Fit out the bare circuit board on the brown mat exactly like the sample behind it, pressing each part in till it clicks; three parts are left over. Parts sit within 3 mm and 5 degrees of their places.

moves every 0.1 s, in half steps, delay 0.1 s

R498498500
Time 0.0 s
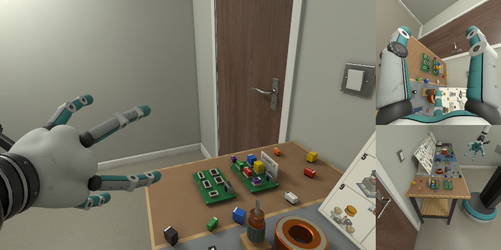C524 R464541326522531593597486482158t500410647i585472647m553573647r447573647l415472647e418427279

B501502500
B504506500
R498500500 B507512500
B511518500
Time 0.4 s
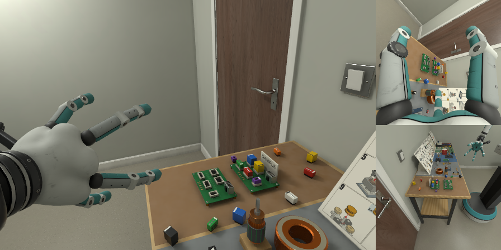C524 R465541327522531593597486481158t500410647i585472647m553573647r447573647l415472647e418427281

B515524500
B519529500
B522535500
B525540500
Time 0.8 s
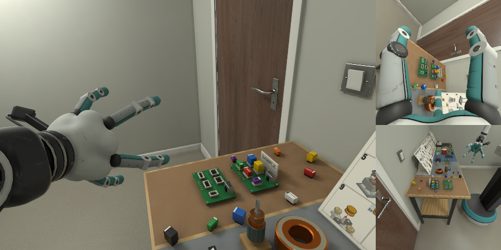C524 R467541340522531593597486482158t500410647i585472647m553573647r447573647l415472647e421427292

B528544500
B530548500
B532552500
B534555499
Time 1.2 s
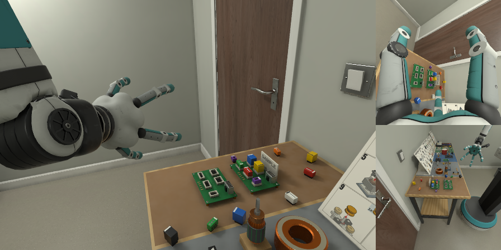C524 R473542367522531593597486481158t500410647i585472647m553573647r447573647l415472647e427427320

B536557499
B537559500
B538560500
B539561500
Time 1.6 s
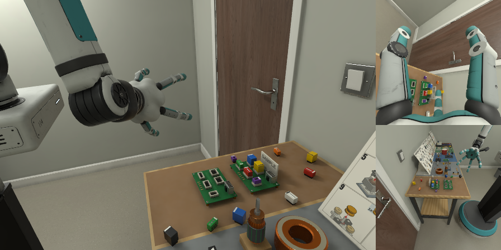C524 R479542392522531592597486481158t500410647i585472647m553573647r447573647l415472647e431427342

B539561500
B538561500
B537560500
B536558500
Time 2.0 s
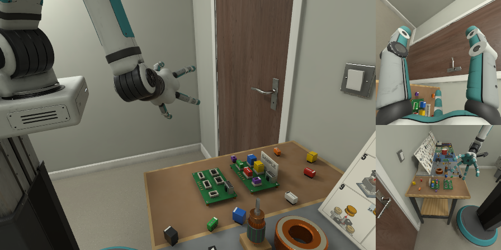C524 R486542423522531592597486481158t500410647i585472647m553573647r447573647l415472647e438427373

B535555500
B533553500
B531550499
B529546499
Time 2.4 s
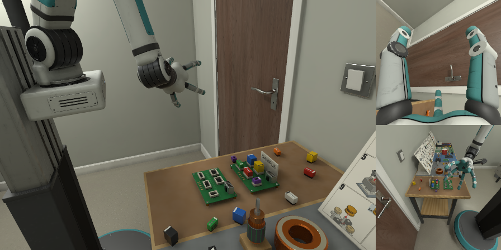C524 R491542451522531592597486481158t500410647i585472647m553573647r447573647l415472647e444427401

B526541500
R499498496 B523536500
B520531500
B516526500
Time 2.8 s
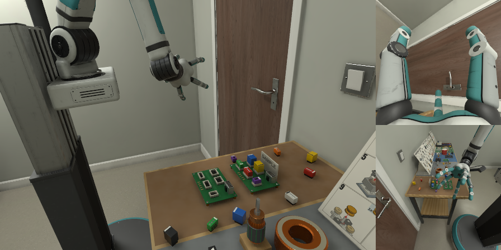C524 R496542471522531592597486481158t500410647i585472647m553573647r447573647l415472647e449427422

B513521500
B509515500
B505509500
B503504500
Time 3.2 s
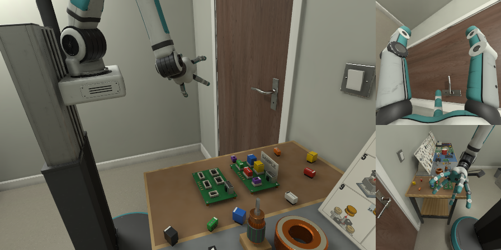C524 R498542480522531592597486481158t500410647i585472647m553573647r447573647l415472647e451427433

B507504500
B517508500
B527513500
B536518500
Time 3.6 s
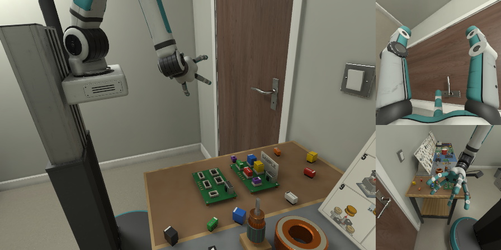C524 R501541483523530593597485481158t500410647i585472647m553573647r447573647l415472647e454427436

B543522500
B547524500
B548524500
B547524500
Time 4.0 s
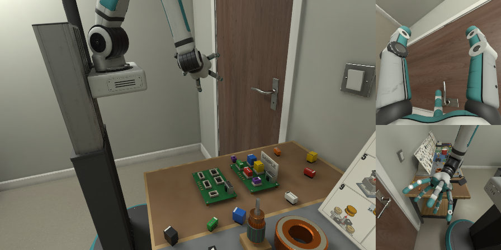C524 R516542499522531592597486481158t500410647i585472647m553573647r447573647l415472647e467427451

B544522500
B539519500
B531516500
B522511500
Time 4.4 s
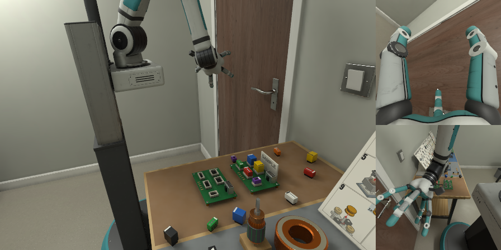C524 R530542515522531592597486481158t500410647i585472647m553573647r447573647l415472647e482427466

B511506500
hold
hold
hold
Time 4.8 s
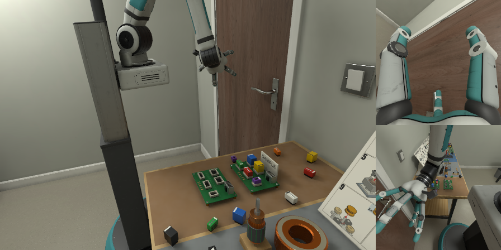C524 R533541518522531592597486481158t500410647i585472647m553573647r447573647l415472647e486426471

hold
hold
hold
hold
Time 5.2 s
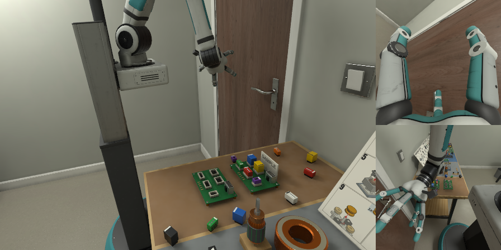C524 R533542518522531592597486481158t500410647i585472647m553573647r447573647l415472647e487427471

hold
Ri502499499l498499499
Ri510497495l490497495
Ri519494489l481494489
Ri518494489l482494489
Ri516495489l484495489
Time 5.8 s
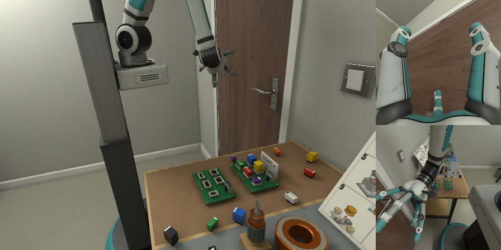C524 R533542518522531592597486481158t500410647i594469642m553573647r447573647l406469642e487427471

Ri512496491l488496491
hold
hold
hold
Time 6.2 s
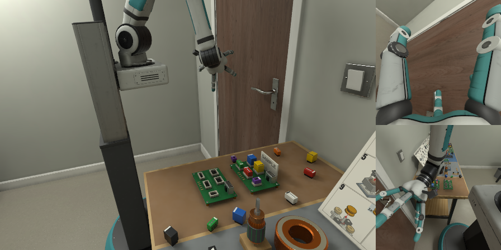C524 R533541518522531592597486481158t500410647i612464630m553573647r447573647l388464630e487427471

R501500494t500504500m498497500r502497500
R504502487t500507500m496494500r504494500
R509504476498498502500t500510500m494492500r506492500
R513506466497498505500t500510500m494492500r506492500
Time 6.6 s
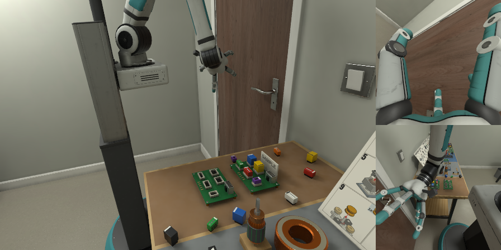C524 R534542516522531592597486481153t500416647i613463629m550568647r450568647l387463629e487427471

R515510453495498505500t500509500m494492500r506492500
R518514443493498505500t500507500m494492500r506492500
R519516437493498507500t500505500m494491500r506491500
R516516433493500507500t500505500m494491500r506491500
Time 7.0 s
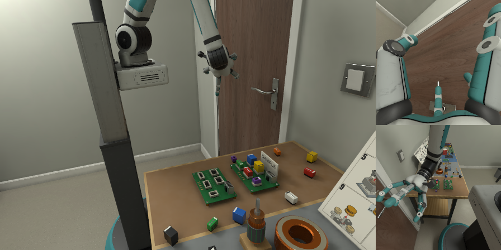C524 R539545503519536591598490484126t500428647i613463629m541556647r459556647l387463629e489430465

R514516429491500507500t500506500m493491500r506491500
R511518426489500508500t500507500m493491500r507491500
R509518424489500510500t500508500m493491500r507491500
R507520422489500510500t500508500m493491500r507491500
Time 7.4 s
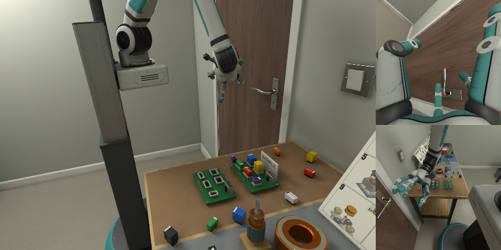C524 R542550487516544588599495484102t500436647i613463629m533546647r467546647l387463629e490433458

R504522419487500508500t500508500m493491500r507491500
R501524415485502508500t500508500m493491500r507491500
R501528411481504511500t500509500m493490500r507490500
R498530407479506511500t500510500m493490500r507490500
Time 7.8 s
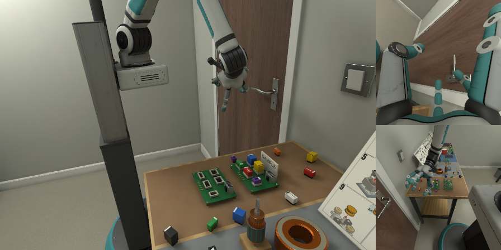C524 R543556468514554583599500483078t500446647i613463629m525535647r475535647l387463629e490437450

R495532402479506509500t500510500m493490500r507490500
R495532398477508509500t500511500m493490500r507491500
R493532396477508509500t500511499m496495499
R488530395477508509500t500511499m496495499r504495499
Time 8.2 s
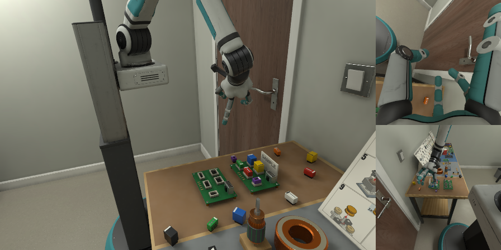C524 R542562448514566574598504478054t500458647i613463629m518525647r482525647l387463629e489439445

R484530391475510510500t500511500m497496500r503496500
R481528390475510510500t500511500
R477526388475510510500t500502499m498497499r503496499
R473524387475510510500t500511495i498501502m493490495r507490495l502501502
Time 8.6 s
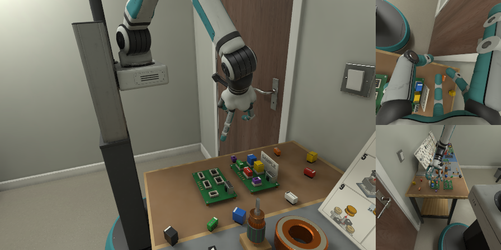C524 R539569424514578561595506471037t500471647i613463629m515521647r485521647l387463629e487443437

R469522387475512510500t500502501i500500499m500499500r500500499l500500499
R465518386475512510500t500501502i500500499m502502501r498502501l500500499
R461516385473512510500t500496502i501500499m502503502r497503502l499500499
R457514385473514510500t500501500m502502501r498502501
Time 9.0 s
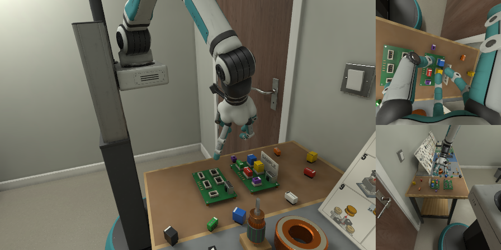C524 R532574398512588545592507461032t500474647i612464629m514518646r486519646l388464629e484447430

R453514386475514510500
R448510384475512510500
R444508385473514510500m500501500
R443504387473514510500
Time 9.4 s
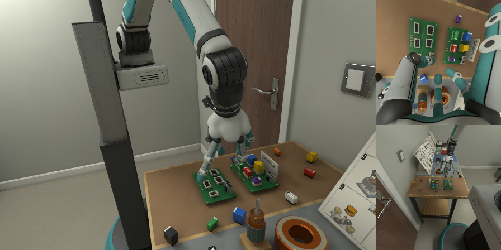C524 R522578371509596527587505451033t500475646i613464629m515519647r485520646l387464629e479452424

R444502397475512508500
R448500411479512507500
R457510432483510507500
R469524452486506504500
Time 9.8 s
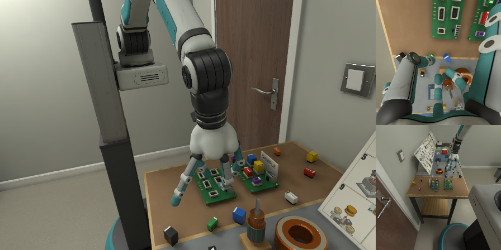C524 R510579349506599511582501442033t500475646i613464629m514520647r485520646l387464629e474456418

R482550474492502503500
R495568491
R498566500
R498548502498502500500
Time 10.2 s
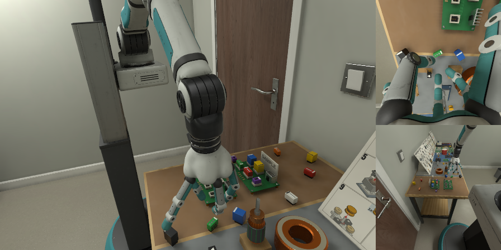C524 R507591343504600507581501441033t500475646i613464629m514520647r485520646l387464629e474463414

R499526504
R501508504
hold
hold
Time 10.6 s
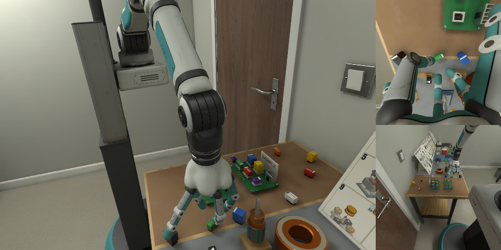C524 R507596344504600506580500440033t500475646i613464629m514520647r485520646l387464629e474467412

hold
hold
hold
R499496504
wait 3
R500504502
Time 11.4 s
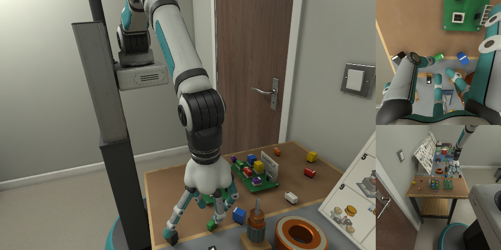C524 R507596344504600506580500440033t500475646i613464629m514520647r485520646l387464629e474467412

R501512504
R503524506
R503532506
R503536504
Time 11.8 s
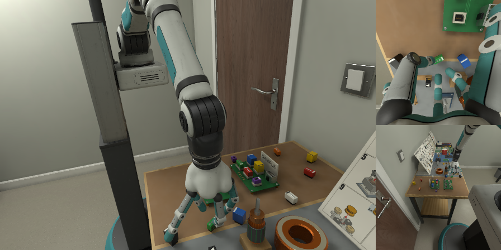C524 R507600345504600506580500440033t500475646i613464629m514520647r485520646l387464629e475469411

R501536504t500501500m499499500r501499500
R501528504m499498499
R501518504t500508497i497501503m495493497r505494497l503501503
R500506502t500502500i500499500m499498500r502498500l500499500
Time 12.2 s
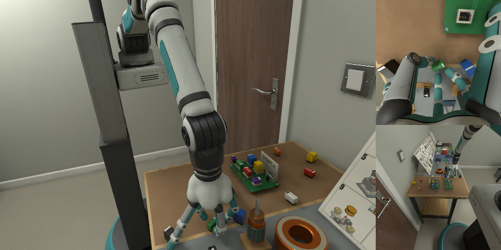C524 R508607345504600506580500440031t500477646i612464629m514519646r486519646l388464629e476474410

R500502502t500503501i501500499m498498501r502497501l499500499
Rt500501502m499499502
R500500502t500503501m498497501r502497501
Rt500505500m497496500r503496500
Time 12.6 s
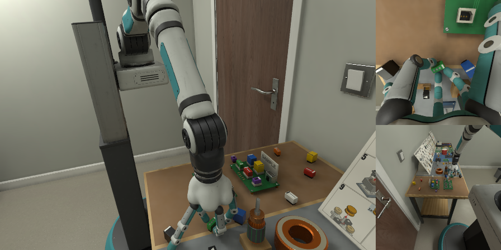C524 R508608345504600506580500440023t500481647i613464629m511516647r488516647l387464629e476475410

R498500502t500505500m497495500r504495500
Rt500505500m497495500r504495500
Rt500505500m497495500r504495500
R500496502t500507496i499500501m496494496r504494496l501500501
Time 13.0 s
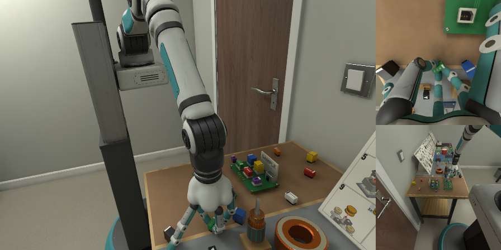C524 R508608345504600506580500440013t500485647i613464629m509512648r492512648l387464629e476475409

R498482502t500518488i496501504m490486489r510486489l504501504
R498462502500502500500t500528479i494502505m485479481r515479481l506502505
R497446507500508500500t500529477i494502505m484478480r515478480l506502505
R498444514500516500500i494502505m485478481r515477481l506502505
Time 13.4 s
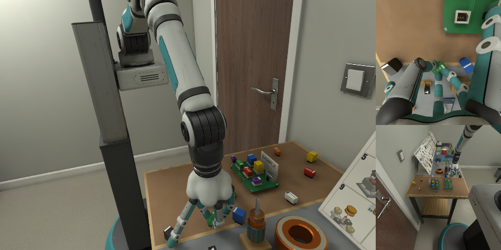C524 R507603345504600506579500439009t500487646i609465633m507510646r494510646l391465633e476472410

R496462529500534500500i494502505l506502505
R496484543500556500500i494502505r514477481l506502505
R494496557500572500500i494502504l506502504
R494496566500582500500i494502504l506502504
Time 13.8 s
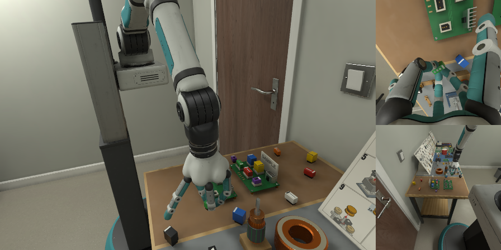C524 R507596352506600504556500417008t500488645i602467638m506511646r495510646l398467638e474462415

R492498570500588500500
R492498570500588500500t500527479i495501503m488476481l505501503
R492498570502588500500
R494498570502588500500r512476480l503501502
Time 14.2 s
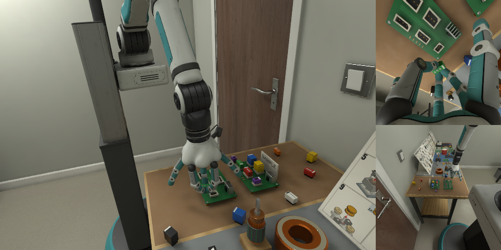C524 R505596367507600499494500400008t500488645i596469642m506511646r495511646l404469642e474453421

R494498568500586500500
R494498566500584500500i498501501r512475481l502501501
R493498564500582500500r511476481l501500500
R493498562502580500500
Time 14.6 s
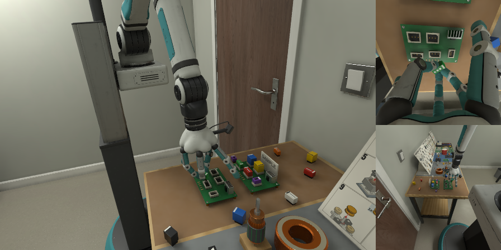C524 R503596381506600495435500424008t500488645i594469643m506510646r495510646l407470644e476446427

R494498555502572500500i498501501r511475481l501500500
R495500549500564502500m489476482l502501501
R497502537500548502500
R497506523500528500500i498500500l503501501
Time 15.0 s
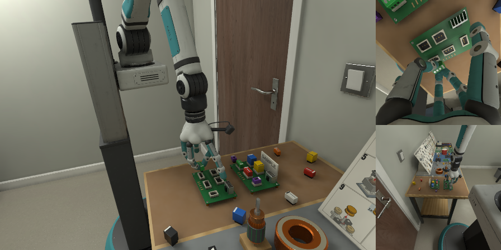C524 R502596392502600493406500465008t500488645i592470644m506510646r495510646l408470644e477442432

R498514510500514500500
R499526504t500528479i498500501r510475481
R498524502
hold
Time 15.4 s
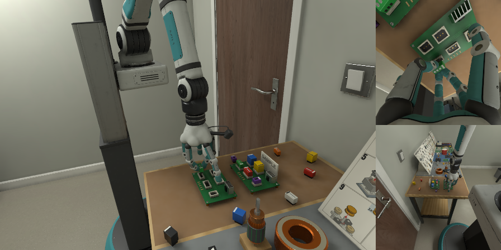C524 R502601394501600494403500474008t500488646i590471645m506510646r494510646l411471645e479444431

R500500500
Rm490475482
hold
hold
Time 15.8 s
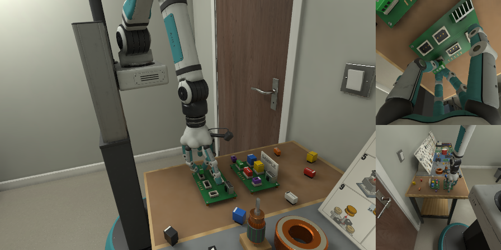C524 R502601394502600494403500474008t500488646i589471645m506510646r494510646l411471645e480445431

R500502500498500502500
R502506500497498505500m491475482r509474481
R502508502
R500508502
